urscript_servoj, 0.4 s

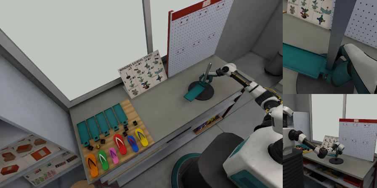R joints 15 56 84 84 -64 -1, 494 -456 97, -1 48 -88, 100 2 0, 33, tips 14 23 124, 23 71 125, 6 72 126, -10 43 56, -22 42 50. Torso joints 330. Base. Camera 169 356 1025, 53 -31 -79, -63 -76 -12
servoj([0.2694, 0.9687, 1.4610, 1.4686, -1.1191, -0.0256])
rq_move(166)
set_thumb([0.014, 0.023, 0.124])
set_index([0.023, 0.071, 0.125])
set_middle([0.006, 0.072, 0.126])
set_ring([-0.010, 0.043, 0.056])
set_little([-0.022, 0.042, 0.050])
set_torso([0.330])
set_base([0.000, 0.000, 0.0000])

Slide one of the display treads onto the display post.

servoj([0.2693, 0.9010, 1.3861, 1.4425, -1.0920, -0.1145])
rq_move(205)
set_thumb([0.018, 0.062, 0.108])
set_index([0.021, 0.050, 0.118])
set_middle([0.006, 0.054, 0.120])
set_ring([-0.010, 0.043, 0.055])
set_little([-0.021, 0.042, 0.050])
set_base([0.000, 0.000, -0.0003])
